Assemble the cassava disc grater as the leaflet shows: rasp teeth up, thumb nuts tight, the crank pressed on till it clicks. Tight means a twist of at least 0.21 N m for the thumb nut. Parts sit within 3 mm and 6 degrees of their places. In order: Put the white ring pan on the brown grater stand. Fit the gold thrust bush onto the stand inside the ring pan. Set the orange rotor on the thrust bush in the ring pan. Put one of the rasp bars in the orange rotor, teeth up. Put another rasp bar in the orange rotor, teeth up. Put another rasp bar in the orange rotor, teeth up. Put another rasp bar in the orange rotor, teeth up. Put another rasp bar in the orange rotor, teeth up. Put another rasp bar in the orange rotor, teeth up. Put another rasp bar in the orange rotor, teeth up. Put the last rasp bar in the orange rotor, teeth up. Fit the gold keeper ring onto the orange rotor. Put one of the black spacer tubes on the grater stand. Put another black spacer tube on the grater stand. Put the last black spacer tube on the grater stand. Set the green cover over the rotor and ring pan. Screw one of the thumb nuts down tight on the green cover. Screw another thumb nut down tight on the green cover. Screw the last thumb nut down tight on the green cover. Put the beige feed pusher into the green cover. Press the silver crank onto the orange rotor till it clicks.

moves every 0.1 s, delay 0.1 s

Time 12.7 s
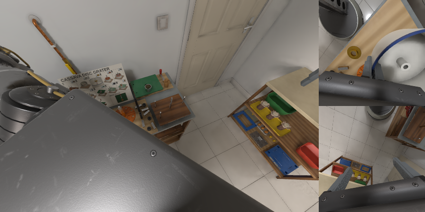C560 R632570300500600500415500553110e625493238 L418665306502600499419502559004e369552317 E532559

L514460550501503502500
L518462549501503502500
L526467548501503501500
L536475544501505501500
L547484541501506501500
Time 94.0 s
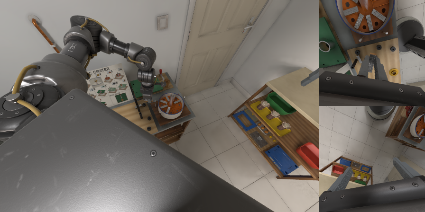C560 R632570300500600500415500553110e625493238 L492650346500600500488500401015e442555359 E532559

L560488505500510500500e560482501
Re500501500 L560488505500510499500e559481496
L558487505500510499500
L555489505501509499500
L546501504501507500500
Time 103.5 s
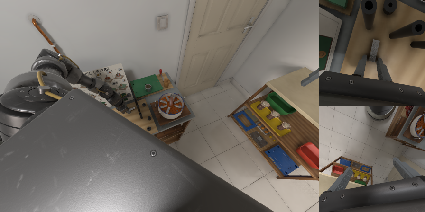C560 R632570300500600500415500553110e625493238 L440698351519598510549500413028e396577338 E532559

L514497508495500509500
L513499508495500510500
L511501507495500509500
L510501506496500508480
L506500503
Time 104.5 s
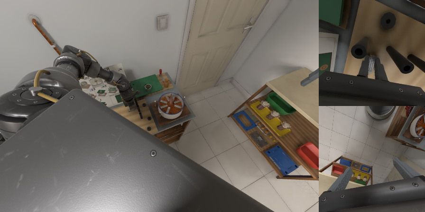C560 R632570300500600500415500553110e625493238 L448697355500600500549500413016e410577346 E532559

L500457500
L502448500
L508452498499502501500
L516462496499507501500
L532475494499518500500e521489513
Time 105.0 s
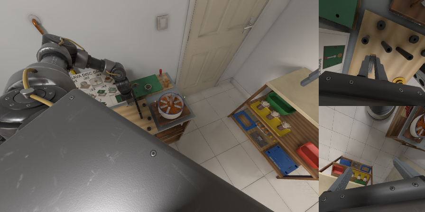C560 R632570300500600500415500553110e625493238 L450674355500600501547501412015e404565347 E532559

L546486492499529500500
L556493490500534501500
L561496489500536500500
L562497488500537500500
L561497488500537500500
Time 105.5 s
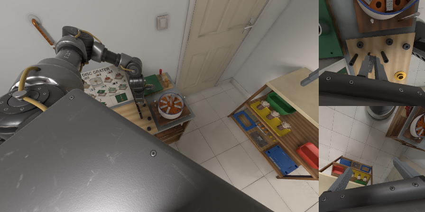C560 R632571300500600500415500553110e625493237 L477668350500600500491500400015e429565356 E532559

L561497488500537500500
L560497489500537500500e564497503
L562497489500537500500
L561496490500536500500
L554498490500533499500
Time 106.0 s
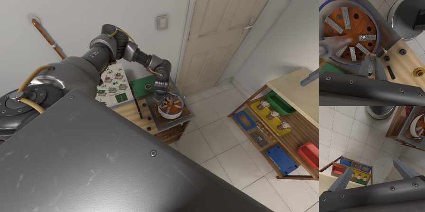C560 R632571300500600500415500553110e625493238 L511666344499600500429499430015e464565357 E532559

L545502491500528499500
L529513494500518499500
L516523497500510500500
L506527499
L501525500
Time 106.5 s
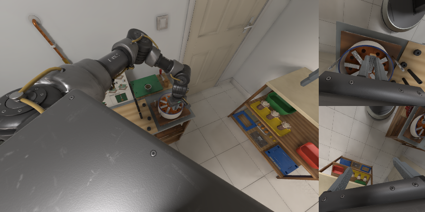C560 R632571300500600500415500553110e625493238 L528673340499600499408499461015e480570352 E532559

L499515500501500499500
hold
L499500499
hold
hold
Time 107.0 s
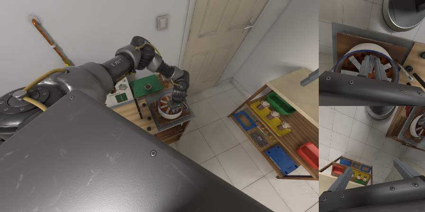C560 R632571300500600500415500553110e625493238 L528678340500600500408500461015e480573351 E532559

hold
L500503501
L500506501
L500506500
L501505499
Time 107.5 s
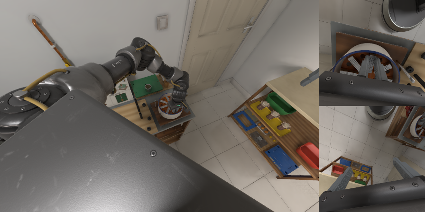C560 R632571300500600500415500553110e625493238 L528680340500600500408500461015e480574350 E532559

L501505500
L500505500
hold
hold
L500502500500500500514
L500502500500500500511
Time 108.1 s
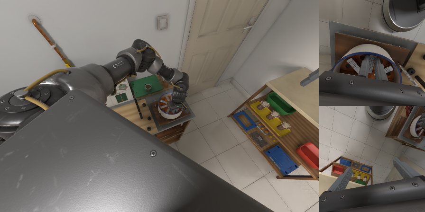C560 R632571300500600500415500553110e625493238 L529682341500600500408500461015e481575350 E532559

hold
hold
L500497500
L499486500
L497474499500499500526
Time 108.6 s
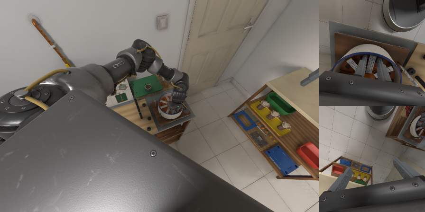C560 R632571300500600500415500553110e625493238 L528680340500600500408500461026e480574350 E532559

L491463496
L482460491498497500500
L470469484494489498500
L458485478491480495500
L449499476490476494500
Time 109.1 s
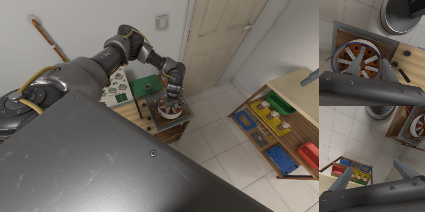C560 R632571300500600500415500553110e624493238 L516664334505600494415501447052e463565357 E532559

L445507474490476493500e425512502
L445510473491477493500
L447510472492478492500
L447510472493478491500
L446509473494478491500
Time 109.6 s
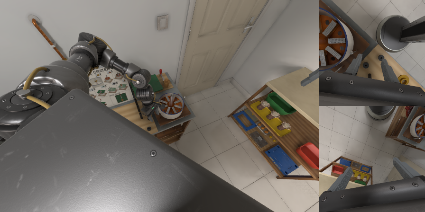C560 R632571300500600500415500553110e625493238 L487669319524596485446500416052e420572352 E532559

L447509474495478490500
L448510474496479490500
L448510475497479490500
L449510477497478489500
L450511479499478489500
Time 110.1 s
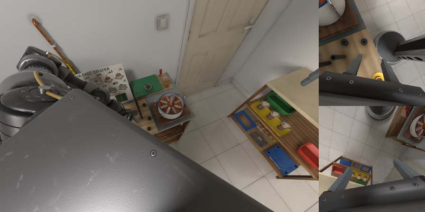C560 R632570300500600500415500553110e625493238 L459674306546589492484499401052e382571328 E532559

L453513481500480490500
L462522484501484492500
L473530489501489494500e504525494
L485531493
L494526497500498499500
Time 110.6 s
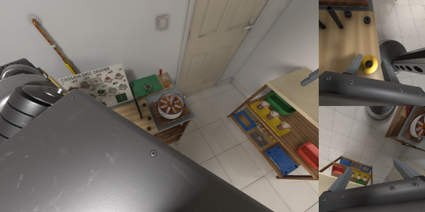C560 R632570300500600500415500553110e625493238 L441686299557582505510500400052e377577320 E532559

L499515499
hold
L500501499
hold
L500501500
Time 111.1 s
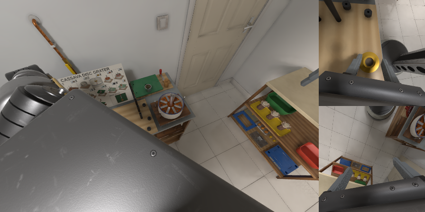C560 R632570300500600500415500553110e625493238 L440690298557582506511500401052e379580320 E532559

L501508502
L501515502
L500516501
L499513500501500500476
L500508500
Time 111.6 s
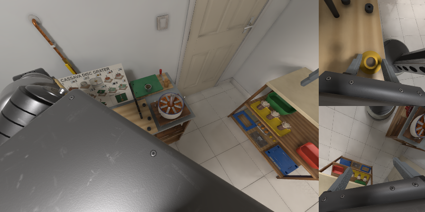C560 R632570300500600500415500553110e625493238 L441696299557582506511500401052e381586320 E532559

hold
hold
hold
hold
L500498500500500500493
L500487500
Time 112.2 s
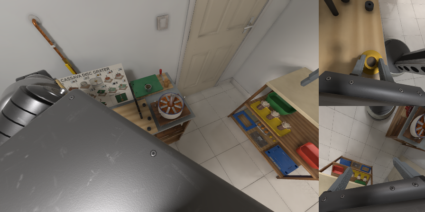C560 R632570300500600500415500553110e625493238 L441697299557582506511500401035e381586320 E532559

L502473501
L508461506
L517456512
L528461519
L538468525
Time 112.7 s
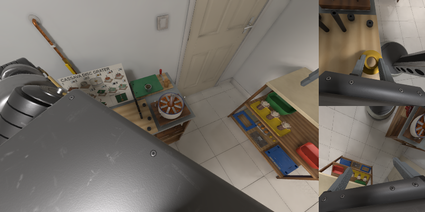C560 R632570300500600500415500553110e625493238 L448678304557582507511501401035e376571321 E532559

L545472530
L547474533e513494518
L548474533
L549474533
L550474532
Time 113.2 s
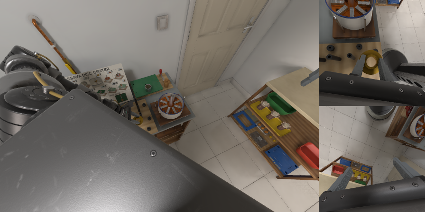C560 R632570300500600500415500553110e625493238 L473663321557582506510500401035e383569331 E532559

L548475532
L548473533
L547473532e537491530
L547473531
L547473532500500500500
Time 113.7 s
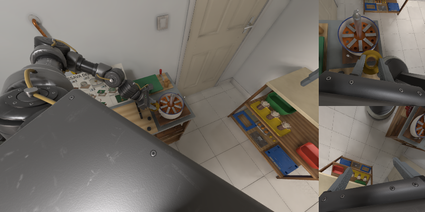C560 R632571300500600500415500553110e625493238 L499649339557582506510500401035e403566346 E532559

L546474531
L544475531
L538483526
L531493521
L519507513e520501506
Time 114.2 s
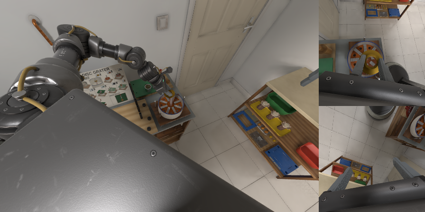C560 R632571300500600500415500553110e625493238 L521640354557582506510500401035e422562355 E532559

L508515506e511506502
L502512501
hold
hold
hold
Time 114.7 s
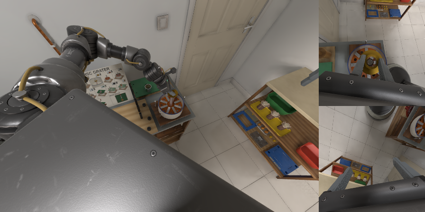C560 R632570300500600500415500553110e625493238 L524644356557582506510500401035e426564355 E532559

hold
hold
L499505501
L499511501
L500512500
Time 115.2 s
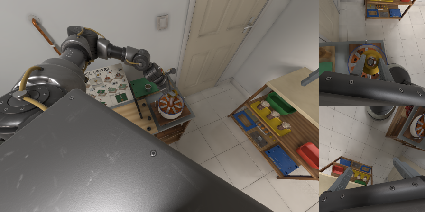C560 R632570300500600500415500553110e625493238 L523646356557582506510500401035e426565355 E532559

L501509500
L500507500
L500506500
L500505500
L500504499
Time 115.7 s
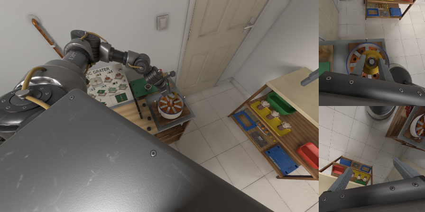C560 R632570300500600500415500553110e625493238 L523651356557582506510500401035e426568355 E532559

hold
hold
hold
L500510500
L500522500
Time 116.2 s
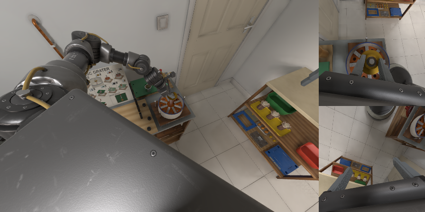C560 R632570300500600500415500553110e625493238 L524653356557582506510500401035e427569355 E532559

L499530499
L499532499
L500533500
L500532500
L500525500
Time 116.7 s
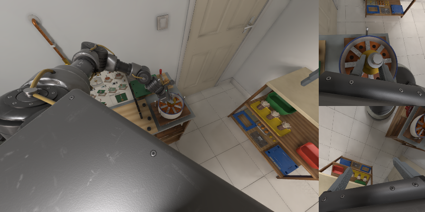C560 R632570300500600500415500553110e625493238 L523670356557582506510500401035e430580352 E532559

L500517499
L499512499
L499509500
hold
hold
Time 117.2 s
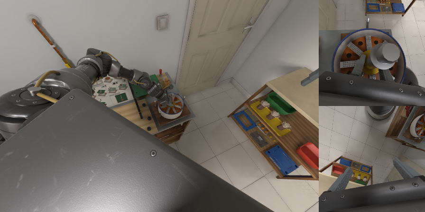C560 R632570300500600500415500553110e625493238 L523677356557582506510500401035e432584351 E532559

L500500500
hold
L500500500500500500515
L500500500500500500513
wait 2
L500498499
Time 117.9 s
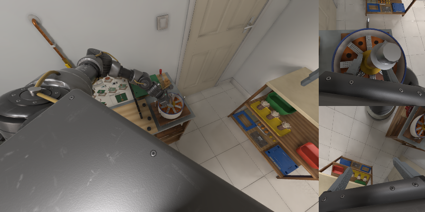C560 R632570300500600500415500553110e625493238 L523677356557582506510500401048e432584351 E532559

L500487499
L500473500e495482506
L500457500e492471509
L500446500
L499444500
